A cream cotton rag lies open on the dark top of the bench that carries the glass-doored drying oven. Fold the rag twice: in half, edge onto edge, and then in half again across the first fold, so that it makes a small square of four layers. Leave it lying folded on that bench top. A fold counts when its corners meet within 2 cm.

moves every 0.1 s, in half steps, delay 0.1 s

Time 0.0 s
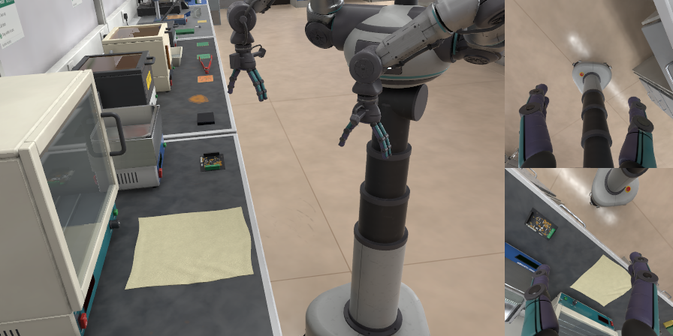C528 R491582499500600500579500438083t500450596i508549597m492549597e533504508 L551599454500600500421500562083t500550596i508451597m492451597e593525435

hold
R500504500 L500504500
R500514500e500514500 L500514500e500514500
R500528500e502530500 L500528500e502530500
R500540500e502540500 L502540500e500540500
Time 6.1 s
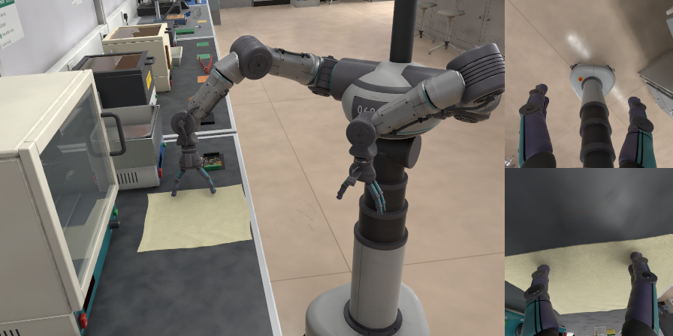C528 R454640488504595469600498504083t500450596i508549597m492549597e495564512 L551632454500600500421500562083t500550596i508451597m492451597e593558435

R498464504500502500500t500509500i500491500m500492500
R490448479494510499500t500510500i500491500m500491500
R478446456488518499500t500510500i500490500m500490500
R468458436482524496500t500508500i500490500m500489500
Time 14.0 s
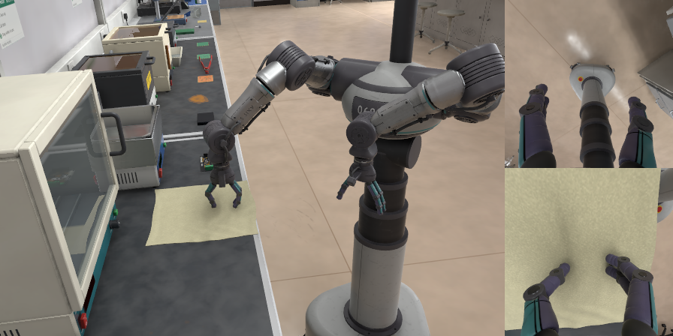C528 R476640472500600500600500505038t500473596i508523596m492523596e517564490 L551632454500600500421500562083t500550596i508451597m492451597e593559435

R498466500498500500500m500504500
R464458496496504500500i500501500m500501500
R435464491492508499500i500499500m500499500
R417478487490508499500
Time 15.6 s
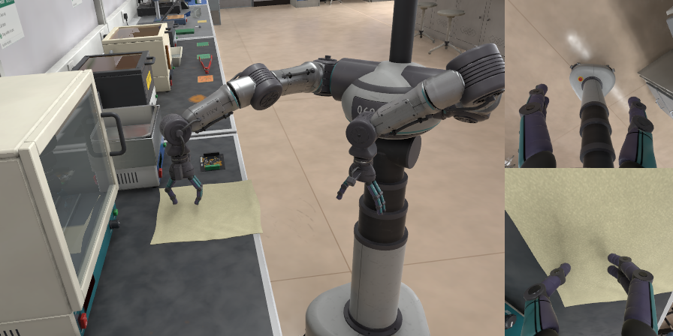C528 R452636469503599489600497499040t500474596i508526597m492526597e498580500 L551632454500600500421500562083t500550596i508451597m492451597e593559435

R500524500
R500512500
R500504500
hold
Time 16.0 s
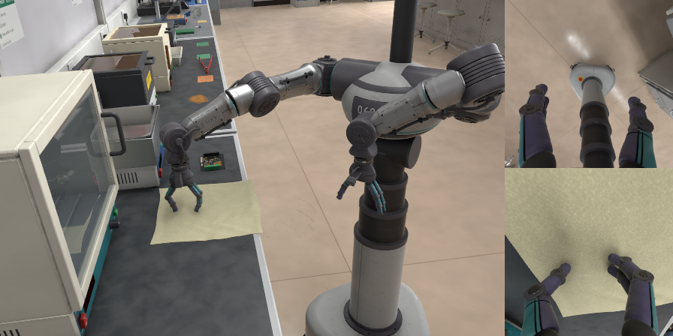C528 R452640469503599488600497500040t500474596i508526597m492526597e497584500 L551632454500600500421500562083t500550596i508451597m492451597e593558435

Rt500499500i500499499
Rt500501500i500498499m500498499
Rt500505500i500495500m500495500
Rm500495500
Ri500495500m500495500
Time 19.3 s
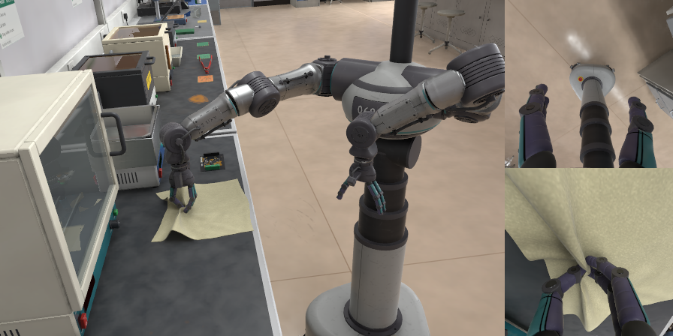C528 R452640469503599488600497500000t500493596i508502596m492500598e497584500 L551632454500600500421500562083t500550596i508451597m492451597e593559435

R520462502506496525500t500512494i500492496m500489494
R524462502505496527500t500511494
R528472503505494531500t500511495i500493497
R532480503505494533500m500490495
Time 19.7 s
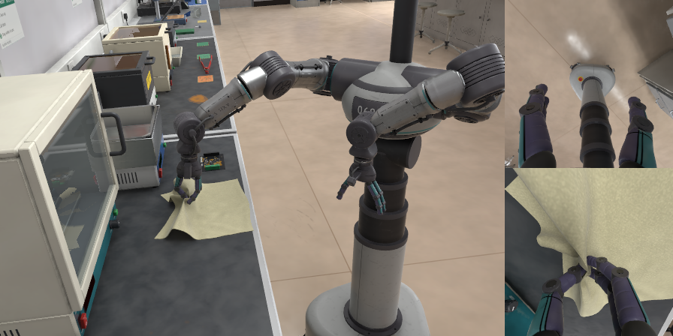C528 R455633469487599491599513503000t500493596i508502596m492500598e508569494 L551632454500600500421500562083t500550596i508451597m492451597e593559435

R530486505503496528500t500510495
R522490504504498521500
R512496503503498510500
hold
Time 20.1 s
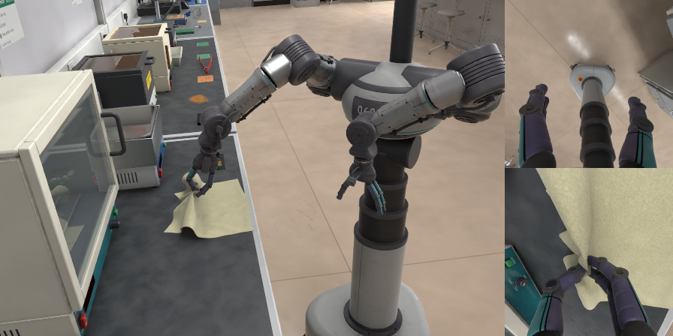C528 R461630470467594493594533507000t500493596i508502596m492500598e520562490 L551632454500600500421500562083t500550596i508451597m492451597e593559435

R502500500
hold
Ri500494497
hold
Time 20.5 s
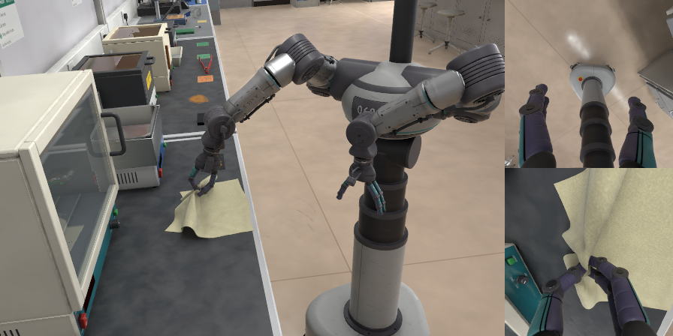C528 R462630470466594494594534507000t500493596i508502596m492500598e521561489 L551632454500600500421500562083t500550596i508451597m492451597e593559435

hold
hold
hold
hold
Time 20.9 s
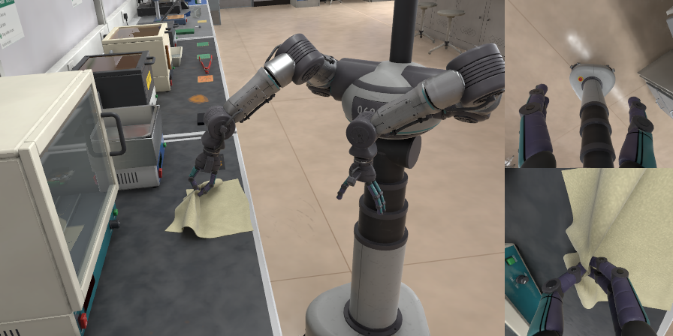C528 R462630470466594494594534507000t500493596i508502596m492500598e521561489 L551632454500600500421500562083t500550596i508451597m492451597e593559435

hold
hold
R506502501499500508500
R514506503499498514500
R519510506498496518500
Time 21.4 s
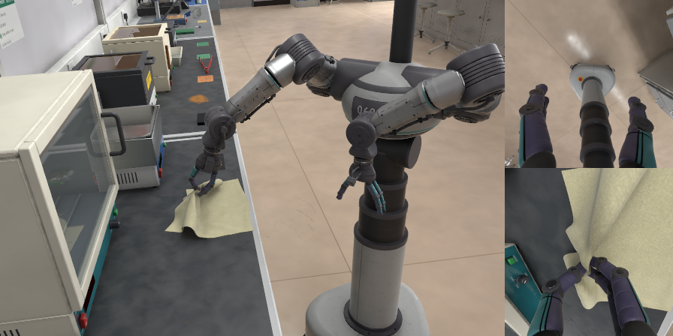C528 R462630470464593493593536507000t500493596i508502596m492500598e522561489 L551632454500600500421500562083t500550596i508451597m492451597e593559435

R521516506498496518500
R519522506498496516500m500491495
R516526506501496512500
R512526505501498508500
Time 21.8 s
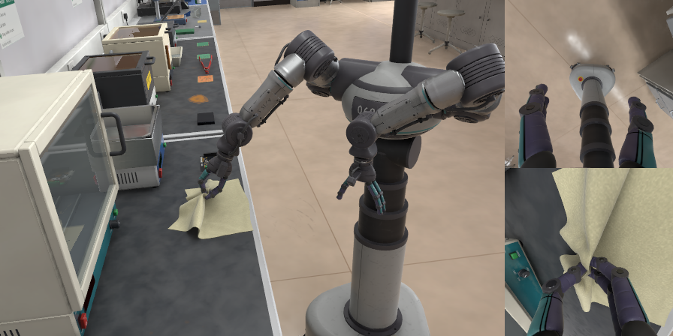C528 R466633471453588491587548509000t500493596i508502596m492500598e526560488 L551632454500600500421500562083t500550596i508451597m492451597e593559435

R510524503499500506500
Rt500505497i500499498m500497497
R502504502t500496499i500508500m500508499
Rt500489500i500515500m500516499
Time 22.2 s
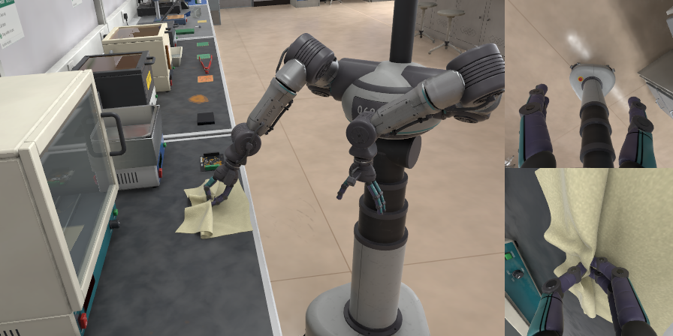C528 R468638472449585491585552510000t500493596i508502596m492501597e526561488 L551632454500600500421500562083t500550596i508451597m492451597e593559435

Rt500488501i500515501m500517500
Ri500510501m500512500
Rt500497500m500505500
Ri500501500
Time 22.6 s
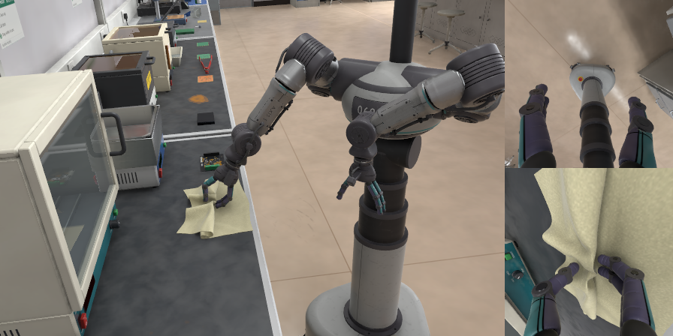C528 R468638472449585491585552510022t500483596i508516597m492516597e526561488 L551632454500600500421500562083t500550596i508451597m492451597e593559435

R500496500
R500482500
R500464500498504496500
R495448506495510489500
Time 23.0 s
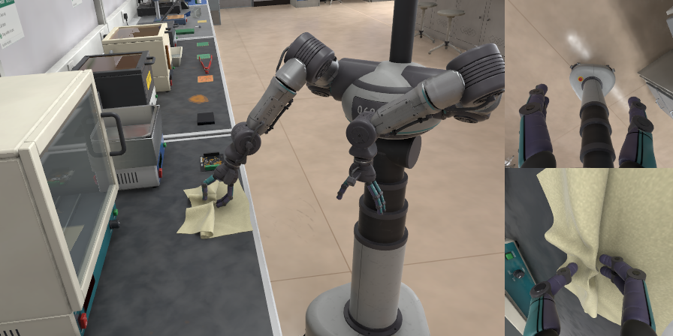C528 R468637472449585491585552510023t500482596i508517597m492517597e527560488 L551632454500600500421500562083t500550596i508451597m492451597e593559435

R489440511494518483500e500470518
R477458524491528473500e471478523
R468480539490538463500e449494523
R461494544492542459500
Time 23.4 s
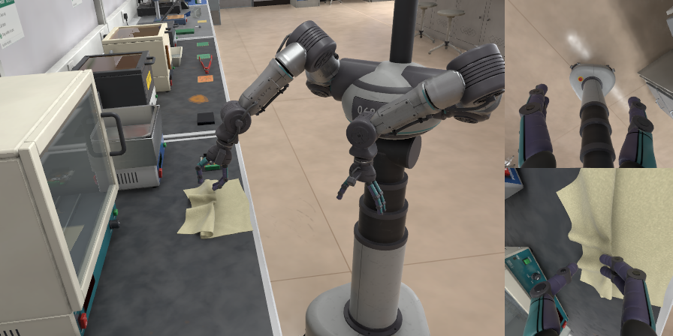C528 R465626474459591492591541496023t500482596i508517597m492517597e526555491 L551632454500600500421500562083t500550596i508451597m492451597e593559435

R459498544496544459500
R462498542498544462500
R468498539499540466500
R477500530502530476500
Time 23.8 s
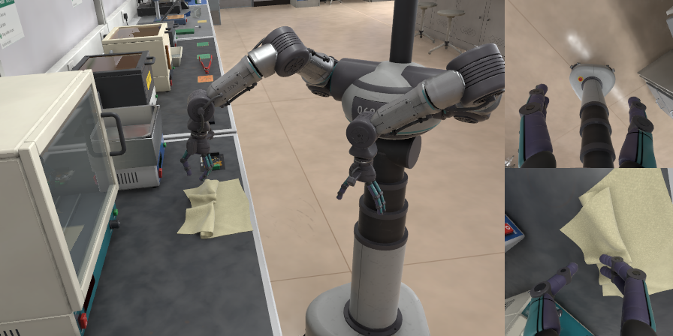C528 R456625485490599498592509461023t500482596i508517597m492517597e509561497 L551632454500600500421500562083t500550596i508451597m492451597e593559435

R484500518504518484500
R493500509501508492500
hold
R500498500
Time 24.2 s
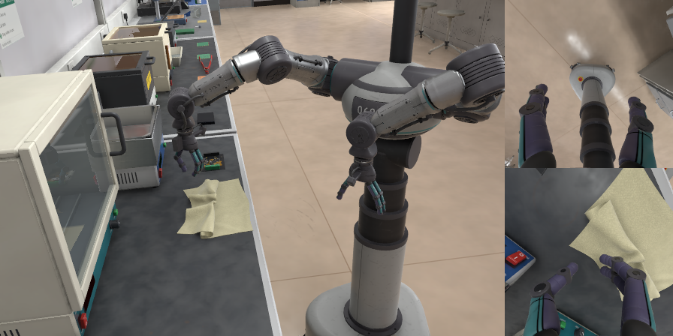C528 R454625488500600500587500450023t500482596i508517597m492517597e505563499 L551632454500600500421500562083t500550596i508451597m492451597e593559435

R500498500500500500500
hold
R500500500
L500496500
R500502500e498496498 L500488500e500488500
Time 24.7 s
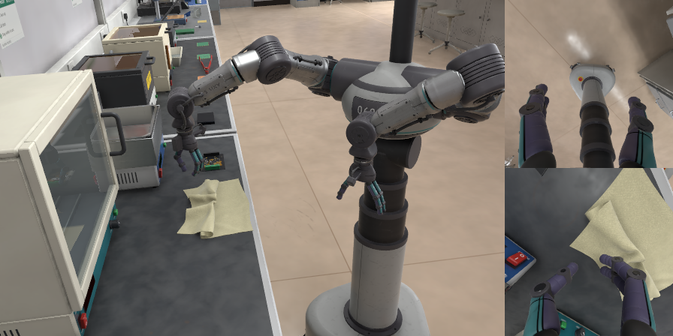C528 R454625488500600500586500450023t500482596i508517597m492517597e505563499 L551632454500600500421500562083t500550596i508451597m492451597e593559435

Re496490496 L500480500e500478500
Re494486495 L500474500e498472500
Re494486497 L502470500e500470500
Re492484497 L502466500e500466500
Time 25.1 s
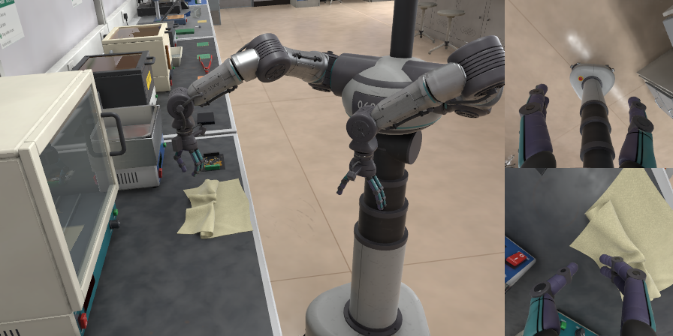C528 R454626488500600500586500450023t500482596i508517597m492517597e504562499 L550628453500600500421500562083t500550596i508451597m492451597e593555435

Re492482497 L500462500e500462500
Re492482497 L500460502e498460500
Re492484497 L500460502e500460500
Re494486499 L500462500e500464500
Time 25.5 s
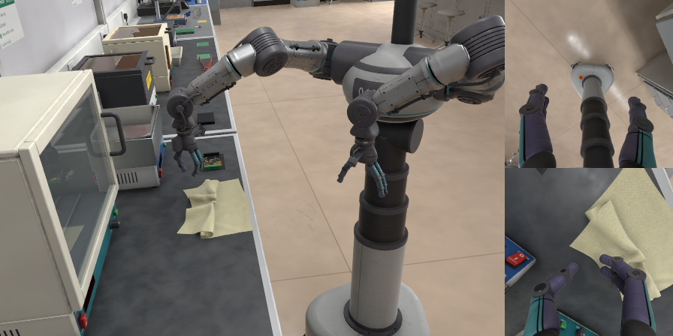C528 R454626488500600500587500450023t500482596i508517597m492517597e502557498 L551619454500600500421500562083t500550596i508451597m492451597e593544435

Re494488499 L500466500e500468500
R500498500e494490499 L500472500e500472500
Re496492500 L502478500e500478500
R502498500 L502486500e500486500
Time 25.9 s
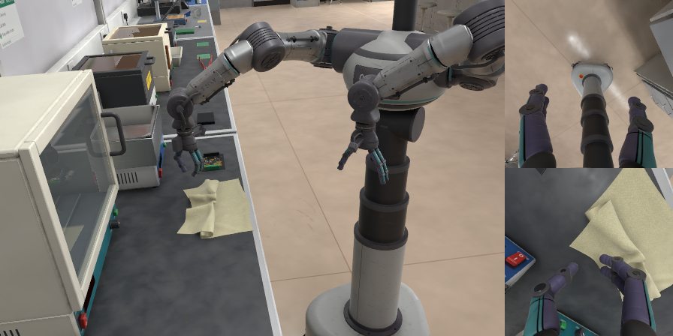C528 R454626488500600500587500450023t500482596i508517597m492517597e501555498 L550613454500600500421500562083t500550596i508451597m492451597e593539435

hold
L500498500
R500498500
hold
hold
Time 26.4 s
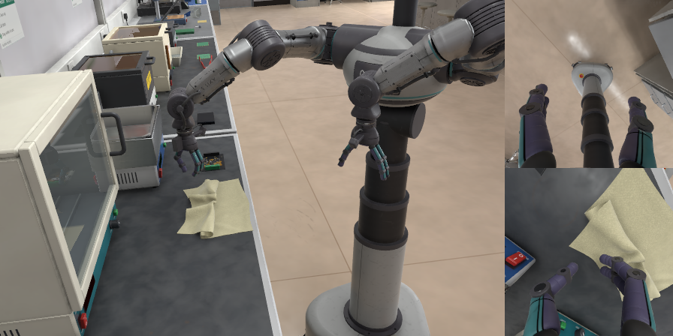C528 R454626488500600500587500450023t500482596i508517597m492517597e501555498 L551611453500600500421500562083t500550596i508451597m492451597e593537434

R498514504500498500500
R495532510500496500500
R493544511500494498500
R493548511500492498500
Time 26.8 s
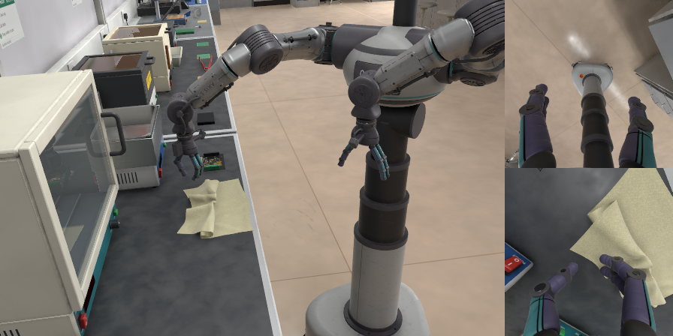C528 R453632490501600500588500452023t500482596i508517597m492517597e499559499 L551611453500600500421500562083t500550596i508451597m492451597e593537434

R495540508
R498530504500498500500
R500524502
R500520500
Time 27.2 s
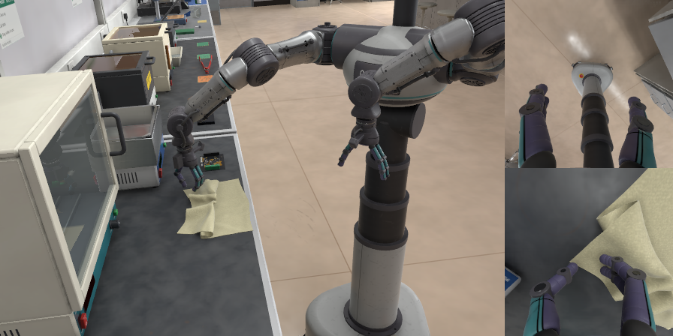C528 R452638491501600500589499454023t500482596i508517597m492517597e497565500 L551611453500600500421500562083t500550596i508451597m492451597e593537434

R502512500
hold
hold
R500502502t500501500i500499500m500499500
Rt500504500i500496500m500496500
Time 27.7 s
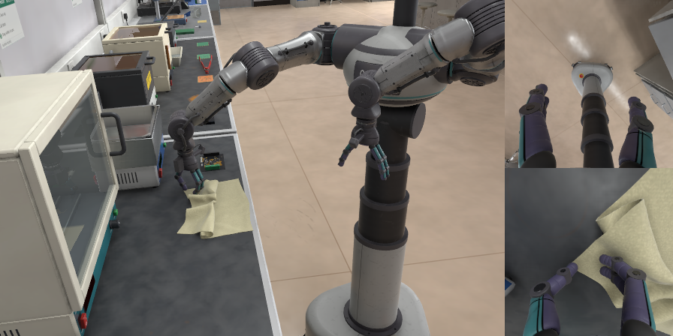C528 R452640491501600500589499454023t500482596i508517596m492517596e497567500 L551611453500600500421500562083t500550596i508451597m492451597e593537434

hold
Rt500504500i500496500m500496500
Rt500504500i500496500m500496500
Ri500496501m500496501
Rt500503501i500496501m500496501
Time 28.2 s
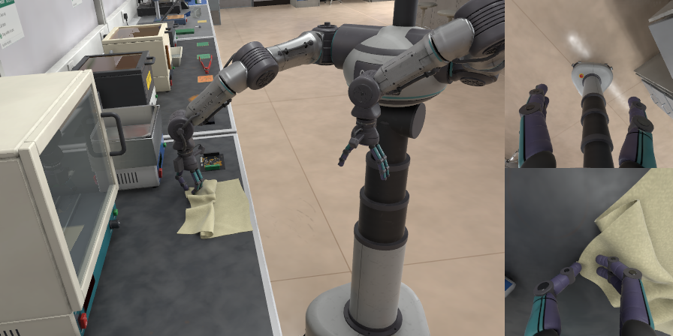C528 R452640491501600500589499454014t500487595i508512596m492512596e497567501 L551611453500600500421500562083t500550596i508451597m492451597e593537434

Rt500503500i500496500m500496500
Rt500504500i500495500m500495500
Rt500504500i500495500m500495500
Rt500504500i500495500m500495500
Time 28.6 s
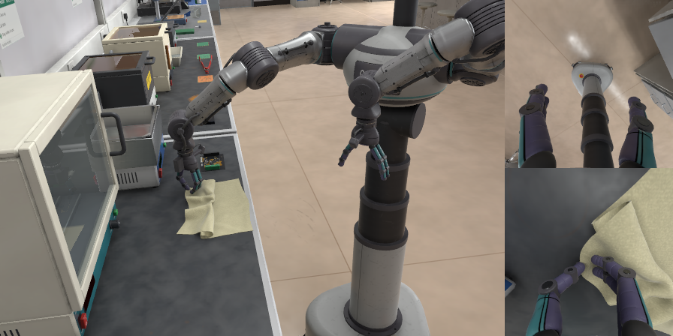C528 R452640491501600500589499454004t500491595i508506597m492507597e497567501 L551611453500600500421500562083t500550596i508451597m492451597e593537434

Rt500504500i500495500m500495500
Rt500504500i500495500m500495500
Rt500504500i500495500m500495500
Rt500505500i500494500m500494500
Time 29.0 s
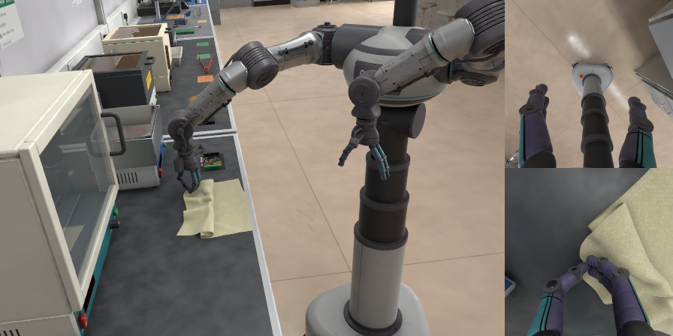C528 R452640491501600500589499454000t500494596i508503597m492503597e497566501 L551611453500600500421500562083t500550596i508451597m492451597e593537434

Rt500505498i500495498m500495498
Rt500512494i500490495m500490495
Rt500518490i500485492m500485492
Rt500518490m500485492
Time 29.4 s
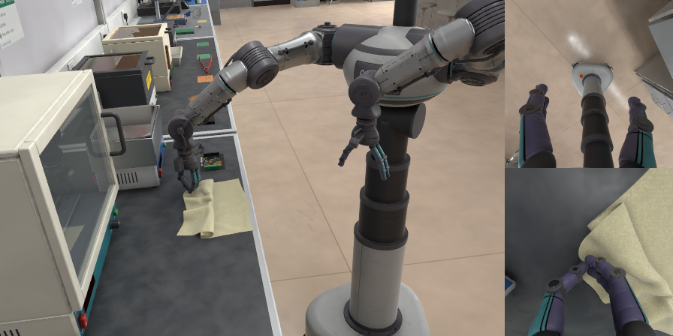C528 R452640491501600500589499454000t500495596i508500597m492502598e497566501 L551611453500600500421500562083t500550596i508451597m492451597e593537434

Ri500490494
R500504500t500513492m500488493
Rt500508495
Rm500494496
